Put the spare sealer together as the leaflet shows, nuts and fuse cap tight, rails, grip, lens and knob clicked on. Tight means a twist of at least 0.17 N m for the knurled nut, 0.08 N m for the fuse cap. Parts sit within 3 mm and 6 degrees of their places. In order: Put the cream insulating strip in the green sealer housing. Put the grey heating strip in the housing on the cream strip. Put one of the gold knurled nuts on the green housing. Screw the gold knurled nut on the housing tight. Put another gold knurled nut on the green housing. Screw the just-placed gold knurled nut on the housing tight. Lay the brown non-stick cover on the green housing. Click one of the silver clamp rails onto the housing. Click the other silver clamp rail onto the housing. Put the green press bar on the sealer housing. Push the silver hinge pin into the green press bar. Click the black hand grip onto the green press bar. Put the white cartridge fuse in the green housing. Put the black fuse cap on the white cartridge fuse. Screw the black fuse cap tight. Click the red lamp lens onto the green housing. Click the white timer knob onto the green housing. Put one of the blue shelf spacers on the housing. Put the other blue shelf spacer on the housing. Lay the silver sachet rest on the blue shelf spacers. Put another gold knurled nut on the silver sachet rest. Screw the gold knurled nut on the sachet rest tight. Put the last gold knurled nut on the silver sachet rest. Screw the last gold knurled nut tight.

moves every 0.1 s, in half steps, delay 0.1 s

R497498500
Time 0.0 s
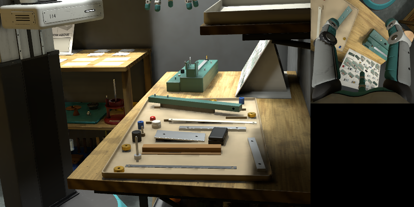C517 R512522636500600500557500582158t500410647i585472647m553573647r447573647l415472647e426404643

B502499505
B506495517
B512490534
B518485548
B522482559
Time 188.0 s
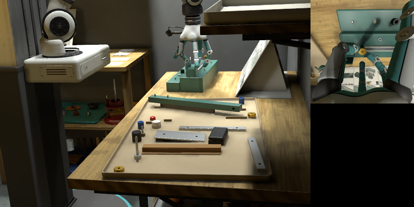C517 R532580664500600500595500531038t500478647i610464631m513518646r478530649l388464630e453455645

R499524498r507491498
R497518499r504494499
Rr503496500
R497498499l497499497
Rr501499500
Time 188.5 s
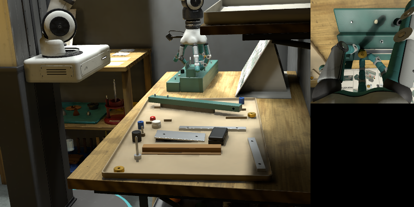C517 R532583664500600500595500531033t500476647i613464629m514520646r485520647l389464631e455456646

Rt500503500m500499501r501498500l498499498
Rt500506500m498496501r503496500
Rm497496500r503496500
Rt500506500m496495500r504495500
Rt500506499m496495499r504495499
Rt500501499m497495499r504495499
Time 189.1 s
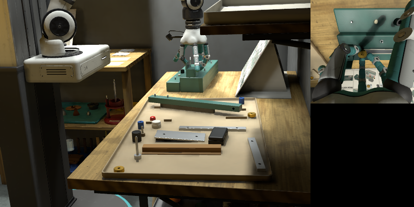C517 R532583664500600500595500531022t500482648i613464629m511516647r488515647l388463630e455456646

Rt500503499m499498499r501499499
Rt500511494i498500501m494492495r505493495l501501501
Rt500521488i496501504m490486490r510487490l504501504
Rt500525483i494502505m487482486r513483487l507502506
Ri494502505l508502506
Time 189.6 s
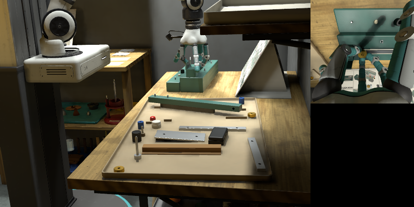C517 R532584664500600500595500531018t500484647i610464631m510514647r490514646l390464632e455456646

R499496498500502500500t500523485i494502505l507502505
R499496498500512500500i494502505l506502505
R499496498500522500500i494502504m487483487l506502504
R497496499502528499500i494502504l506502504
R498496501502532499500i494502504m485484487r511483488l504502502
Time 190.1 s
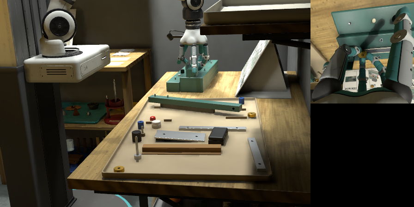C517 R532584664500600500599500517017t500484646i600467639m512513647r491514646l402468641e455456646

R498496501500534500500i493502504l504502502
R498496501500532500500l504502502
R500496500500528500500l506502503
R500496500500526500500i496501502r510482488l505502503
R500496500499524498500
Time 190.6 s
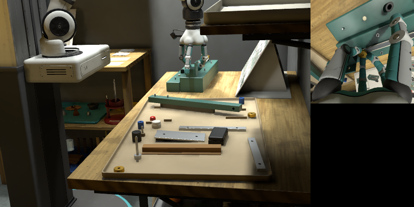C517 R532584664500600500599500489017t500484646i593470643m512513647r491514646l408470644e455456646

R500496500499522498500i497501501m483485486l503501501
R500496500502520499500
R500496500502518499500i498501501r509482488
R500496500500514500500
R500496500500512500500
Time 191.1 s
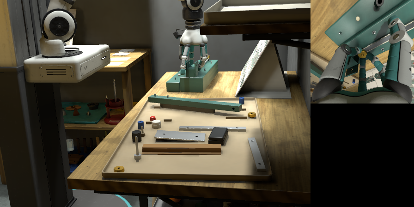C517 R532584664500600500596500472017t500484646i590471645m512513646r491514646l411472645e455456646

R500496500500510500500
R499496498499508498500
Rt501523486m482486487
R500496500502502499500
hold
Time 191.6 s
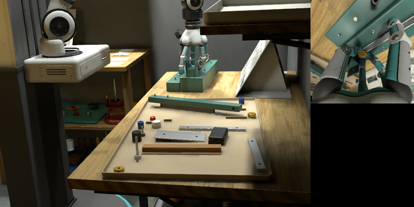C517 R532584664500600500594500466017t500484647i589471645m512513646r491514646l411472645e455456646

hold
Rt501523485
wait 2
Rt501512493m491492494r505491495
Rt500500501m500499500r500499500
Rt500499500m500501500r500501500
Rm500501500r499501500
R497498499t500500498
Rt500500499i502499499m500501500r499501500l498499499
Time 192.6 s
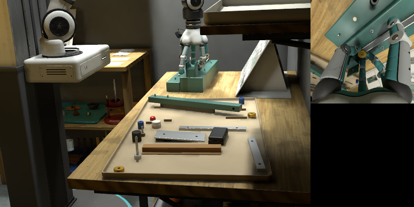C517 R532583664500600500594500466022t500481648i589471645m513514647r490516647l411472645e455456646

Rt500496499i503499499m503505499r497504499l497499499
Rt500493499i513496493m503507499r496505499l487496493
Ri516495490m502505500r496504500l484495491
Rt500497500i516495489l485495490
Ri512496490l488496491
